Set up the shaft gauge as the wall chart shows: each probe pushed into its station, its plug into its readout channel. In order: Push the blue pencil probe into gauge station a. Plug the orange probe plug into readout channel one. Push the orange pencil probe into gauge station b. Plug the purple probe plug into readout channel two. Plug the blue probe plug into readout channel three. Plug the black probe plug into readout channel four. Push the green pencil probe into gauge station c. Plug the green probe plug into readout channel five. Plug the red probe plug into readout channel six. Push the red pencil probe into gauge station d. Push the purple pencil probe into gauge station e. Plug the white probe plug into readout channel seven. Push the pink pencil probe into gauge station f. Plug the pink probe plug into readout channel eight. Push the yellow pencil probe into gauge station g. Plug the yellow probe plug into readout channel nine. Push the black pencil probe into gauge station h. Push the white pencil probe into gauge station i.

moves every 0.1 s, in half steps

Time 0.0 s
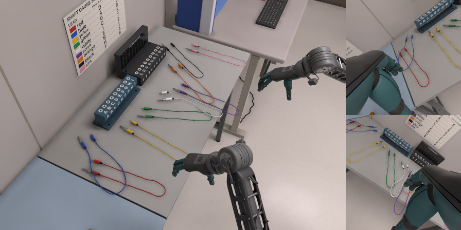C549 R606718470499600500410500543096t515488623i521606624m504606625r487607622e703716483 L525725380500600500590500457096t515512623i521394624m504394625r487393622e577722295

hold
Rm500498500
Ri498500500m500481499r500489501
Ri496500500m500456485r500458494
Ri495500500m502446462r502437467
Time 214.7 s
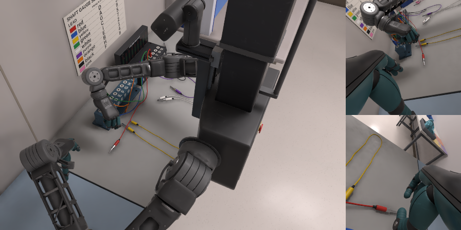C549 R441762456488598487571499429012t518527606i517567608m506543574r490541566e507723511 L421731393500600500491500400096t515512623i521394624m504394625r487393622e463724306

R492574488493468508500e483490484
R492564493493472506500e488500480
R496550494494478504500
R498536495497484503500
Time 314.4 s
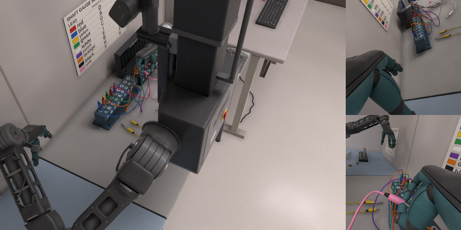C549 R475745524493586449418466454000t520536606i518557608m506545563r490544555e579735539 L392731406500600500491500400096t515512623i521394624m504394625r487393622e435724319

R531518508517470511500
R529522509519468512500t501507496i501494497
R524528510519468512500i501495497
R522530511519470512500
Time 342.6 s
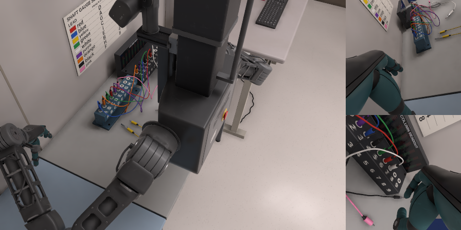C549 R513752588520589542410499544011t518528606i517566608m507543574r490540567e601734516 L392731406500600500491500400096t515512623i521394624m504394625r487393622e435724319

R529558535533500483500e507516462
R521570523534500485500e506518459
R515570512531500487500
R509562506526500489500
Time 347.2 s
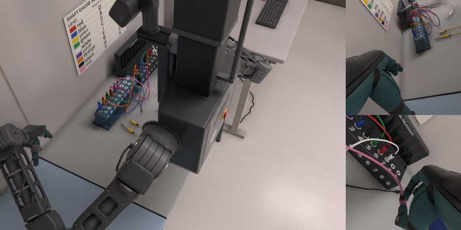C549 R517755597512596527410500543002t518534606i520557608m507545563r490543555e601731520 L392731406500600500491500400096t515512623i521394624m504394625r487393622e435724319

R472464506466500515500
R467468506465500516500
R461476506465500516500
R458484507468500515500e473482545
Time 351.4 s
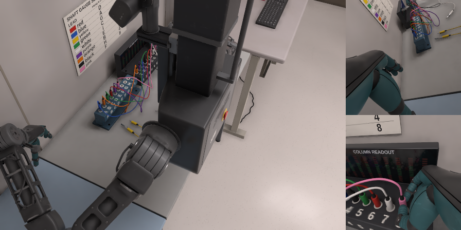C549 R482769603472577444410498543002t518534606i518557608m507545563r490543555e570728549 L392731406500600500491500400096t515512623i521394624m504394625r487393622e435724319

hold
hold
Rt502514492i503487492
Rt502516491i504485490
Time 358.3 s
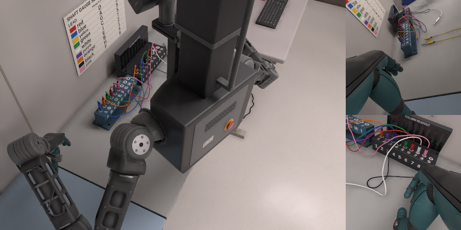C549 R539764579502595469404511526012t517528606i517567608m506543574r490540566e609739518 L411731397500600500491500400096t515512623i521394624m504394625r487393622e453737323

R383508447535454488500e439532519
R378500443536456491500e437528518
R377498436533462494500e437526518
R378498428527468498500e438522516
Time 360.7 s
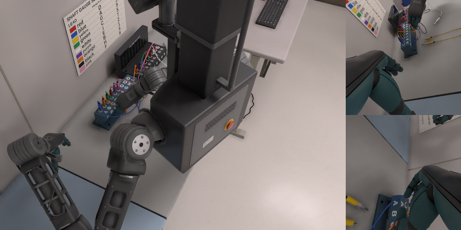C549 R454753476468586540423501436012t517528606i518567608m506544574r490540566e547745530 L411731397500600500491500400096t515512623i521394624m504394625r487393622e454737323

hold
R499500502
hold
hold
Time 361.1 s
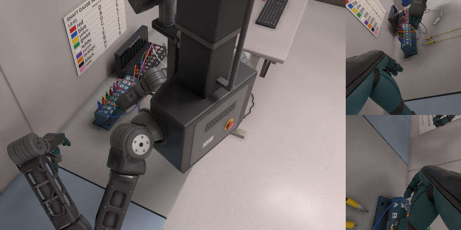C549 R454753475467586539424500435012t517528606i517566608m506544574r490540566e547745530 L411731397500600500491500400096t515512623i521394624m504394625r487393622e454737323

hold
hold
R503520499503494503500
R505540498507488509500
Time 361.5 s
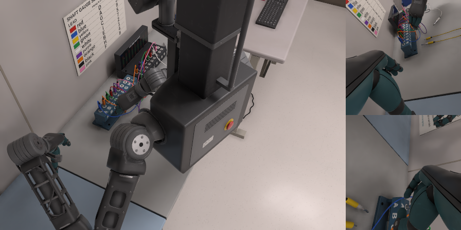C549 R454754475465585540425500434012t517528606i517566608m506544574r490540566e549745530 L411731397500600500491500400096t515512623i521394624m504394625r487393622e454737323

R510560497510484513500
R510572496514482514500
R509576495513480516500
R509572495513480516500
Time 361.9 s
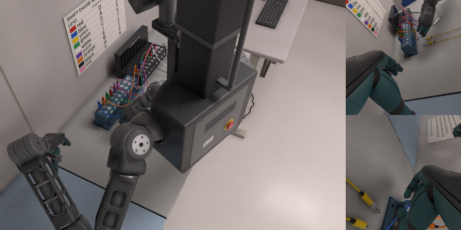C549 R456767475454578542433500426012t517528606i517566608m506544574r490540566e561747530 L411731397500600500491500400096t515512623i521394624m504394625r487393622e454737323

R510558497510484513500
R507542499508490507500
R503520499505494504500
hold
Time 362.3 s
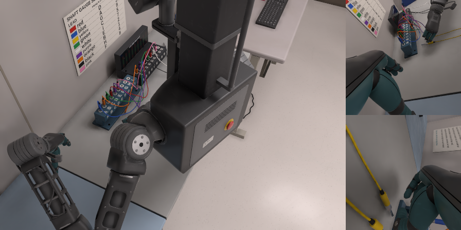C549 R457778474443571542441500419012t517528606i517566608m506544574r490540566e567747530 L411731397500600500491500400096t515512623i521394624m504394625r487393622e454737323

R500500500
hold
R498502499
R498516499500506500500
R499530497500510500500
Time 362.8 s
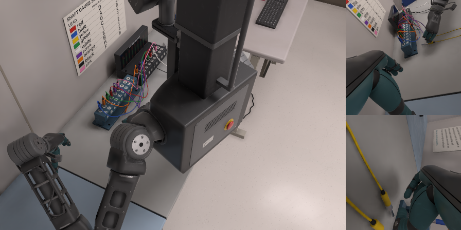C549 R457779474444571543440500420012t517528606i517566608m506544574r490540566e568748529 L411731397500600500491500400096t515512623i521394624m504394625r487393622e454737323

R500536496498508499500
R499536497
R500530500
R500522500
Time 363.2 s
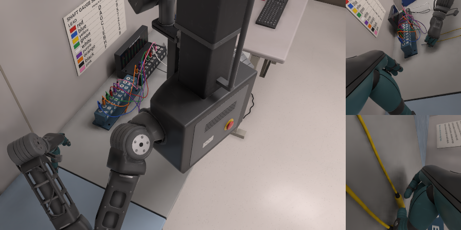C549 R457787474445571544437500422012t517528606i517566608m506544574r490540566e569751525 L411731397500600500491500400096t515512623i521394624m504394625r487393622e454737323

hold
hold
Rt500505500i500495500
hold
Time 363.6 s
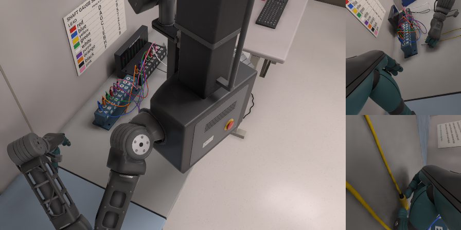C549 R457788473445571544437500422010t517529606i517565608m506544574r490540566e569751525 L411731397500600500491500400096t515512623i521394624m504394625r487393622e454737323

R500502500i501495500
Ri501494500
hold
R502502501t500502500i500495500
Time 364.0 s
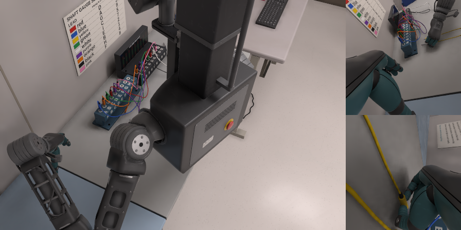C549 R456788473445571544437500422003t517533607i518559608m506543574r490540566e569751525 L411731397500600500491500400096t515512623i521394624m504394625r487393622e454737323

Rt500499500i500499500
Rt501504497i501494496m500500499r500500499
Rt502511494i503489493m500500497r500500497
Rt502513493i503488492m500500497
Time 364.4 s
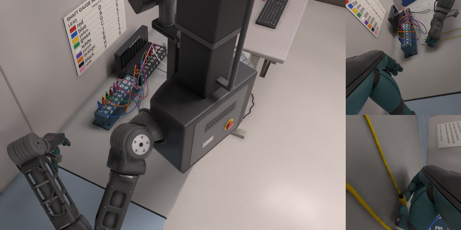C549 R457788473445571544437500422002t517533606i519557608m506543573r490540565e569751525 L411731397500600500491500400096t515512623i521394624m504394625r487393622e454737323

Rt501510495i501489494m500500497r500500497
Rt501511494i499488493m500500497r500500497
Rt501513493i499487492m500500497
Rt502514492i503486491m500500497r500500497
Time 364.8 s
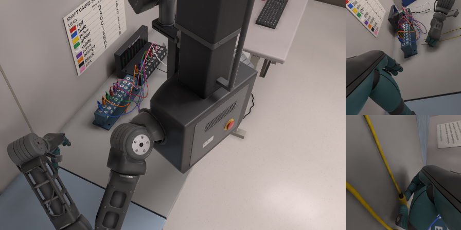C549 R457788473445571544437500422001t517534606i519558608m506544569r490540561e569751525 L411731397500600500491500400096t515512623i521394624m504394625r487393622e454737323

R500500500m500500497
R499490502m500500497r500501497
R497474503m500500497
R495452507499502502500t502510495i501489494r500501498
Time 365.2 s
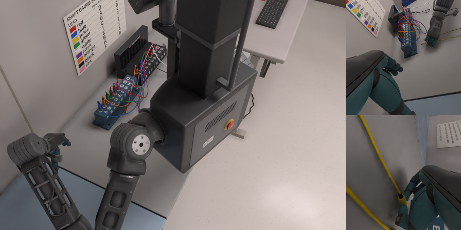C549 R457787474445571544437500422001t517534606i520558608m506544565r490541558e569751526 L411731397500600500491500400096t515512623i521394624m504394625r487393622e454737323

R498438510496504500500t501505497i500494496m500501498r500501498
R501438513486510497500r500501499
R505442515476516495500i501494497m500501499r500502499
R507444516471518493500
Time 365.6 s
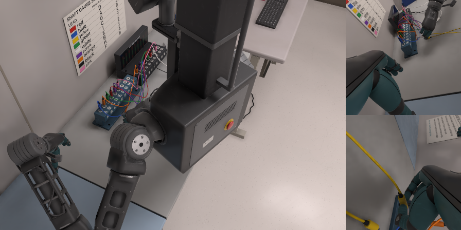C549 R457773476450576540431493427002t518534606i518558608m506545563r490542556e568748528 L411731397500600500491500400096t515512623i521394624m504394625r487393622e454737323

R507444516469518492500
R508444518469518492500e500484517
R509446521471520493500e502482518
R509448525471520493500e505484515
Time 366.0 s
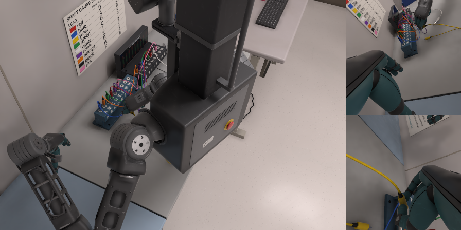C549 R459761480459587528421482441002t518534606i518558608m506545563r490543555e568745532 L411731397500600500491500400096t515512623i521394624m504394625r487393622e453737323

R509450527469518492500
R511452532469518492500
R512454535470520494500
R512458539470520494500
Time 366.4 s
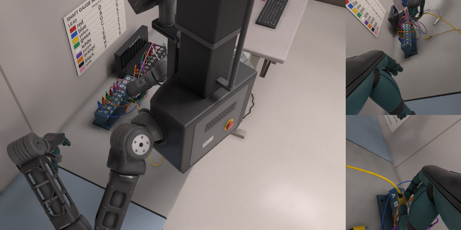C549 R462750486467594511413474458002t518534606i518558608m506545563r490543555e571741535 L411731397500600500491500400096t515512623i521394624m504394625r487393622e453737323

R512462541469518492500
R512464546469520492500
R511466548471520493500
R510470549471518493500
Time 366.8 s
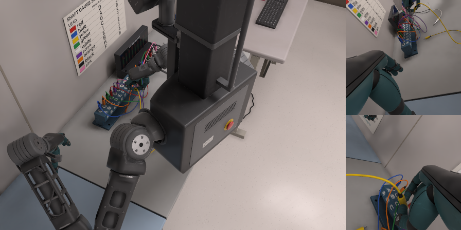C549 R465742495472596493407472478002t518534606i518558608m506545563r490543555e577736538 L411731397500600500491500400096t515512623i521394624m504394625r487393622e453737323

R510474551469518492500
R506478556469520492500
R501482556471520493500
R497488557471520493500
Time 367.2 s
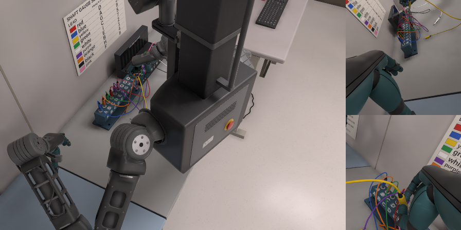C549 R466737505475594477404474496002t518534606i518558608m506545563r490543555e583732539 L411731397500600500491500400096t515512623i521394624m504394625r487393622e453737323

R493494560471520493500
R485498559471518493500
R479502554470518494500
R470504548468520494500
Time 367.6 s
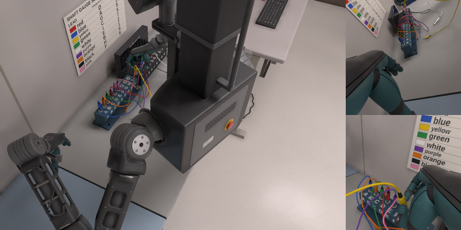C549 R463735518475587457403481518002t518534606i518558608m506545563r490543555e583732539 L411731397500600500491500400096t515512623i521394624m504394625r487393622e453737323

R463506544469520492500
R454506533471518493500
R449510525471520493500
R447518515473520493500
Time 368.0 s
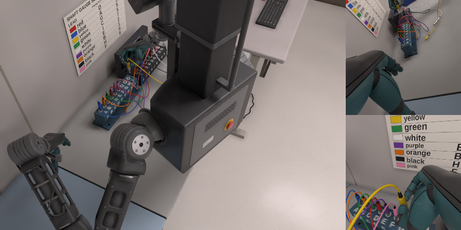C549 R454737525472576441407493535002t518534606i518558608m506545563r490543555e574736539 L411731397500600500491500400096t515512623i521394624m504394625r487393622e453737323

R451530509476516495500
R465548497486510497500t499505497i501493496
R481564488
R493560486
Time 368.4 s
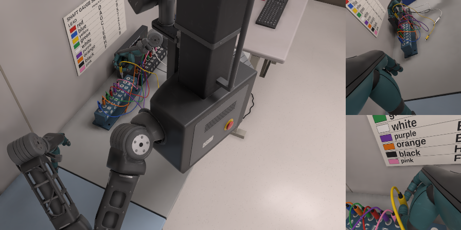C549 R446746525470570435409500543002t517534606i518558608m506545563r490543555e569741536 L411731397500600500491500400096t515512623i521394624m504394625r487393622e453737323

R496544488
R499522493
hold
hold
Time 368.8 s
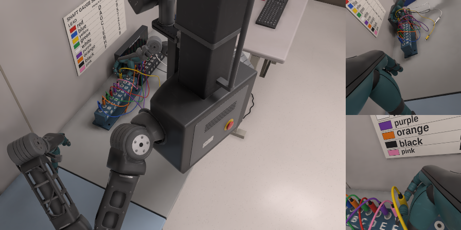C549 R445752523469570435410500543002t517534606i518558608m506545563r490543555e569743534 L411731397500600500491500400096t515512623i521394624m504394625r487393622e453737323

hold
R500500500
hold
hold
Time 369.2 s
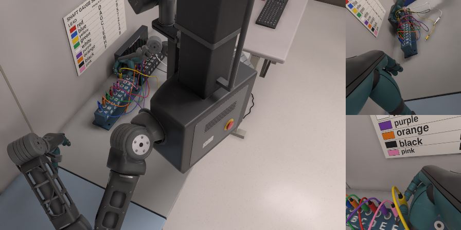C549 R445752523469570435410500543002t517534606i518558608m506545563r490543555e569743534 L411731397500600500491500400096t515512623i521394624m504394625r487393622e453737323

hold
hold
hold
hold
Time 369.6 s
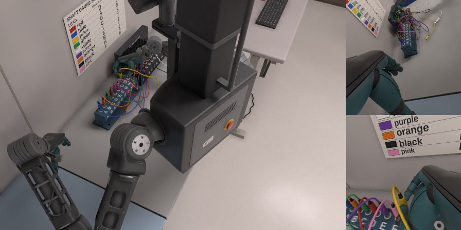C549 R445752523469570435410500543002t517534606i518558608m506545563r490543555e569743534 L411731397500600500491500400096t515512623i521394624m504394625r487393622e453737323

hold
hold
R499502502496500500500
R499504504492500499500t501507497i502491496
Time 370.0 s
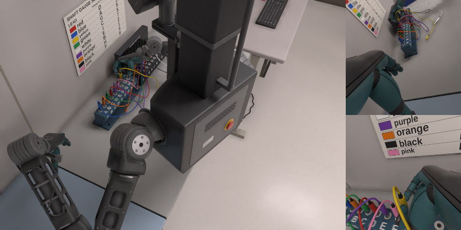C549 R445752523469570435410500543002t517534606i518558608m506545563r490543555e569743534 L411731397500600500491500400096t515512623i521394624m504394625r487393622e453737323

R499506504
R499506502
R500506500
R500506500
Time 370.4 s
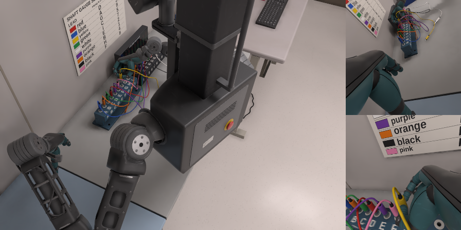C549 R445754524470568433410502543002t517534606i519557608m506545563r490543555e569743533 L411731397500600500491500400096t515512623i521394624m504394625r487393622e453737323

R500506500
R500506500
R500506500
R500506500
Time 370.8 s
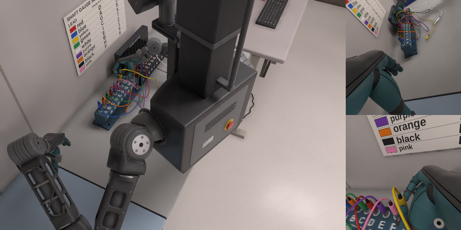C549 R445755524470568433410502543002t517534606i519557608m506545563r490543555e569744533 L411731397500600500491500400096t515512623i521394624m504394625r487393622e453737323

R500508500
R500508500
R500510500
R500510500
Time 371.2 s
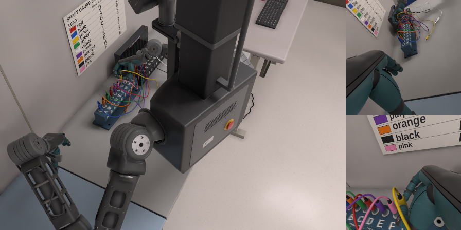C549 R445757524470568433410502543002t517534606i519557608m506545563r490543555e569744532 L411731397500600500491500400096t515512623i521394624m504394625r487393622e453737323

R500510500
R501512498t501509496i501490495
R500500500t501511495i501489494
Rt502512494i502488493
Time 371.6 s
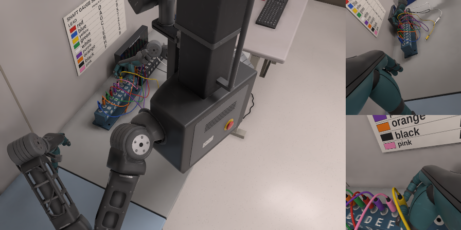C549 R445758524470568433410502543002t517534606i519557608m506545563r490543555e569745532 L411731397500600500491500400096t515512623i521394624m504394625r487393622e453737323

Rt502512494
R500496500i503487492
hold
hold
